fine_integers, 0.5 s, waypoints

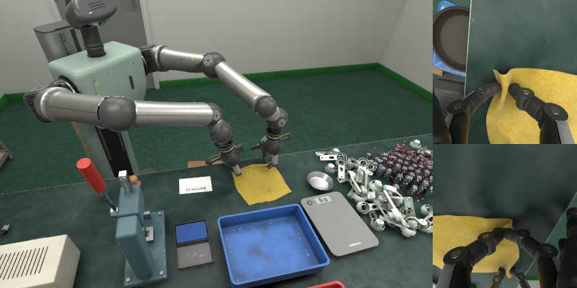R 630 104 17, 19 24 -95, -80 60 -1, 0, tips 0 -9 143, 23 85 142, 0 4 143, -23 82 143. L 721 218 18, 1 -1 -100, 80 -60 1, 9, tips 0 14 145, 23 -100 132, 0 -13 146, -23 -103 129. Camera 941 -516 759, -42 63 -65, 83 55 0
63047,10352,1672,-12822,25452,1919,0,0,-933,14267,2303,8521,14228,0,409,14323,-2303,8242,14334,72069,21793,1796,27995,14053,102,868,0,1370,14470,2303,-9982,13169,0,-1268,14639,-2303,-10286,12899

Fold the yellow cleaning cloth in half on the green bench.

63337,10133,1570,-12699,25598,2006,0,0,-130,13961,2303,8180,14341,0,-738,13819,-2303,8040,14457,72253,21674,1614,28089,13953,66,0,0,735,14476,2303,-10329,12835,0,-457,14659,-2303,-10245,12873
